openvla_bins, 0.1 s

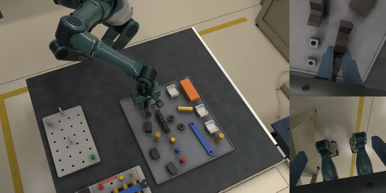R -634 -373 1122, -4 50 86, -63 -68 37, 110. L -1 36 1121, -4 50 86, -91 34 -24, 15. Base. Camera 1034, 4 -50 -86

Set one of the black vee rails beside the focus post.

128 128 128 128 128 128 255 123 124 118 128 128 128 0 128 128 128
